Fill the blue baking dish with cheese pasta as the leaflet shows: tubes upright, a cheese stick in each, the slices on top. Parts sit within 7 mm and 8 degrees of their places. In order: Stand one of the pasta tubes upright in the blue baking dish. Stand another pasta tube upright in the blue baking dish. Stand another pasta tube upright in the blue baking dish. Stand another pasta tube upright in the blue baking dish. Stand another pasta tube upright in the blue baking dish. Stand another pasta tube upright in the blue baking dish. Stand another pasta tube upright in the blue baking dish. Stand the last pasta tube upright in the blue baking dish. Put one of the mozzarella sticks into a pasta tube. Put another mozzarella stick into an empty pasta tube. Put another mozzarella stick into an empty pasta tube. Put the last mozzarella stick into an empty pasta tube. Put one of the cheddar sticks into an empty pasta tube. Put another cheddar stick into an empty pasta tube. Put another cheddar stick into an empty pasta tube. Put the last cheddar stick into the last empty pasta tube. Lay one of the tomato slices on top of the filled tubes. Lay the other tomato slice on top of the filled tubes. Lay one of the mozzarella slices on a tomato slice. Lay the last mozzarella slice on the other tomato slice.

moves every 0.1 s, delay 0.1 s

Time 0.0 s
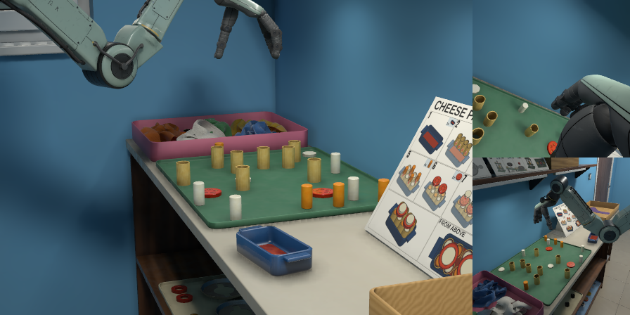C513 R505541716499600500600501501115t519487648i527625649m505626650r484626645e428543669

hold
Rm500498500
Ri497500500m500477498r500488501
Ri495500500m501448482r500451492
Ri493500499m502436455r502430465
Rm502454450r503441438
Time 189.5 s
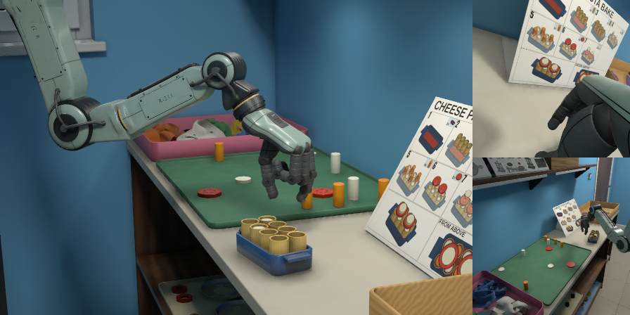C513 R523597600498600500590502457022t519527649i520585650m508552589r487549580e417569633

R525499537501494499500
R524499537500494499500
R523499537500494499500
R523499537501494500500
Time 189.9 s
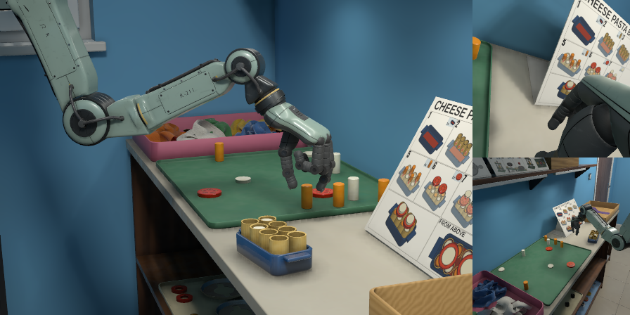C513 R534597617498600500594502465022t519527649i520585650m508552589r487549580e424567636

R524499537501494500500
R524499536500493499500
R524500534500493499500
R524500533501494499500
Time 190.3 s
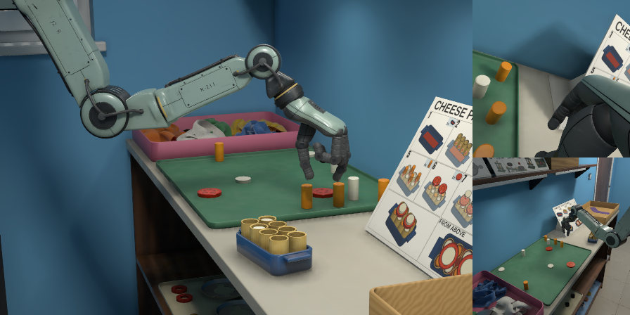C513 R544597633498600500597502475022t519527649i520585650m508552589r487549580e432564640

R524500534501494499500
R523500534500494499500
R521500532500494499500
R520500530501495499500
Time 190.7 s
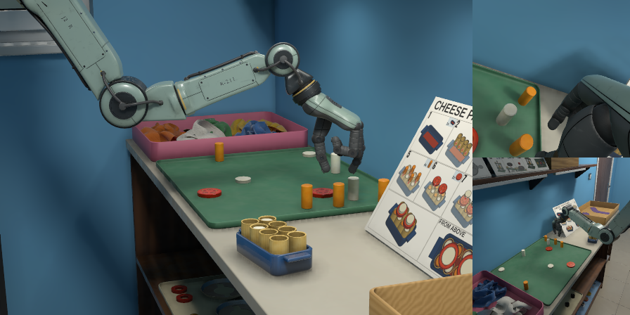C513 R554597649498600500599501484022t519527649i520585650m508552589r487549580e440560645

R517500525501496499500
R515499521500496499500
R510503514
R505507509501499500500
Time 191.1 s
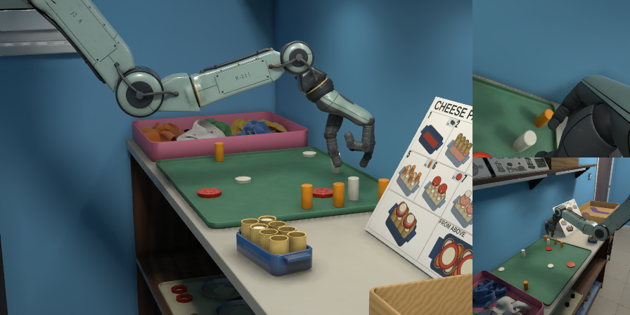C513 R562597661499600500600501491022t519527649i520585650m508552589r487549580e448555649

R502508504501499500500
R500507501
R499505500500500499500
hold
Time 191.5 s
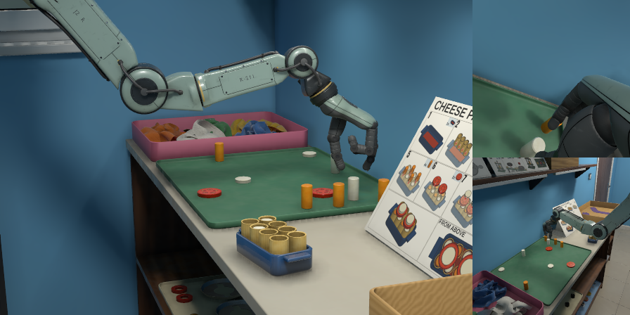C513 R564600663499600500600501493022t519527649i520585650m508552589r487549580e449554650

hold
hold
hold
R500506500
R500512500
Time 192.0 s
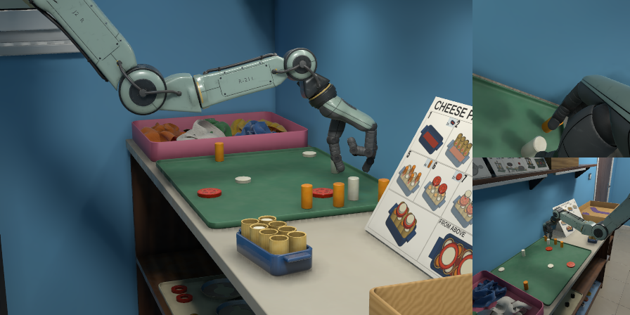C513 R563601663499600500600501492022t519527649i520585650m508552589r487549580e448555650

R499513499
R500511499
R500510500
R500507500
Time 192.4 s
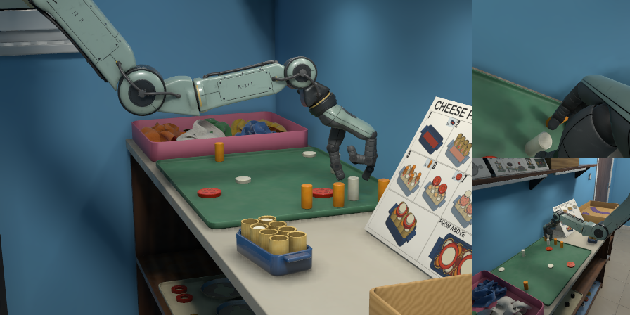C513 R563606663499600500600501492022t519527649i520585650m508552589r487549580e448555649

R500504500
hold
hold
hold
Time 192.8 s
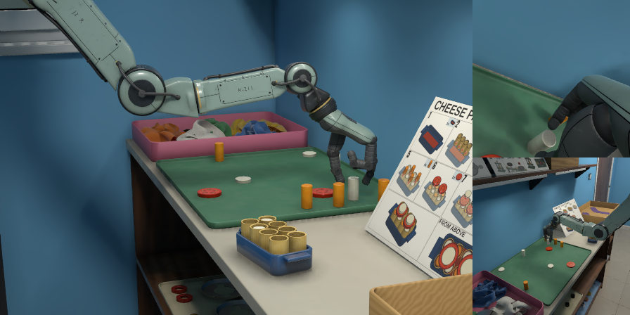C513 R564608663499600500600501492022t519527649i520585650m508552589r487549580e448555649

Rt500504500i500496500
Rt500505500i500494500
Rt500505500i501494500
Rt500504500i501494500
Rt500504500i501494500
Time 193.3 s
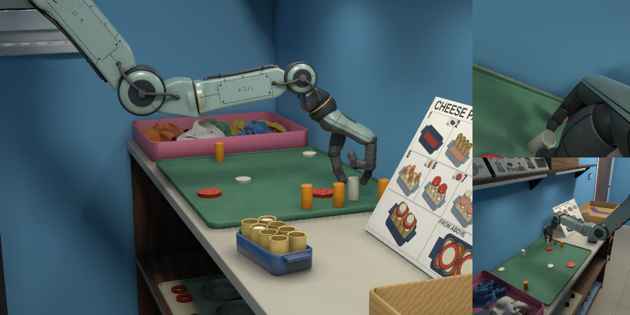C513 R564608663499600500600501492014t519532649i520579650m508552589r487549580e448555649

Rt500504500i500494500
Rt500504500i500499500
Rt500503499i500496499
Rt500506498i501492497m500501497r500500497
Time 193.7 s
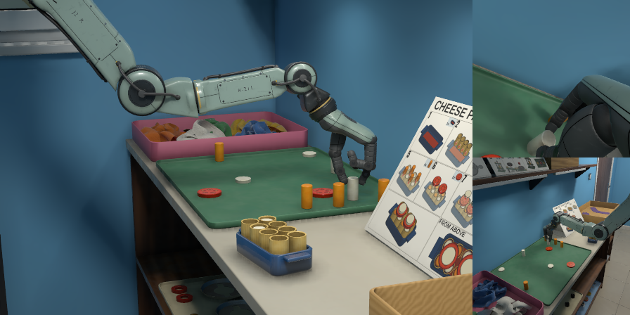C513 R563608663499600500600501492010t519535649i521576651m508552589r487549580e448555649

Rt501509497i502488496m500499496r500500496
Ri502490497m500500496
Rt501511498m500500496r500500497
Rm500500496r500500497
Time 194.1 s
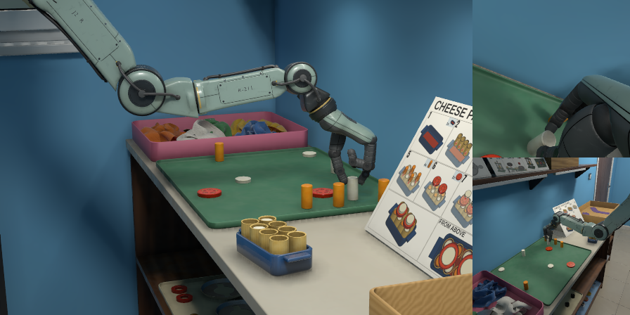C513 R564608663499600500600501492009t519535648i521574650m508552585r487549576e448555649

Rm500500496r500500497
Rm500500496r500501497
R500497500m500500496r500501497
R500491500
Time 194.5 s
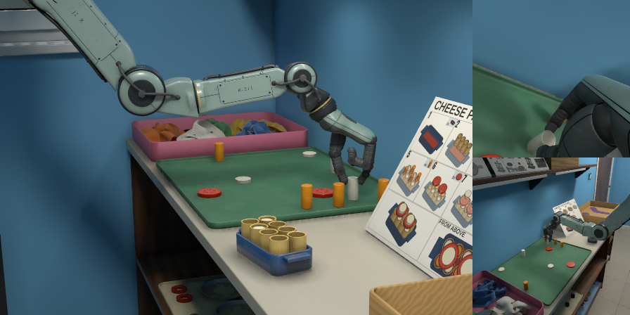C513 R563608663499600500600501492009t519535649i522574650m508552580r487549572e448555649

R500484500m500501497r500501497
R500478500
R499473499
R499468497t502510497m500501499r499501499
